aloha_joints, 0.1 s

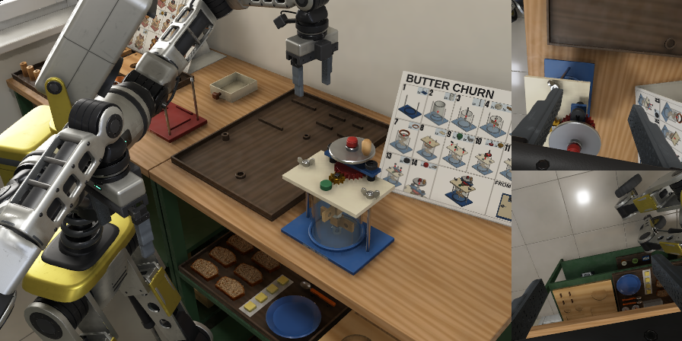R joints 117 56 -69 130 -49 111 -162, 249 -198 332, 0 0 -100, -91 41 0, 110. L joints -26 121 42 94 118 -100 -8, 399 372 324, -1 0 -100, 54 84 0, 70. Torso joints 435. Base. Camera 756 -806 970, -33 75 -58, 93 35 -7
[-0.461, 2.104, 0.741, 1.645, 2.067, -1.740, -0.144, 0.63, 2.040, 0.984, -1.211, 2.265, -0.848, 1.933, -2.824, 1.00, 0.435, 0.000, 0.000, 0.000]

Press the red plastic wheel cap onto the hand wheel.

done
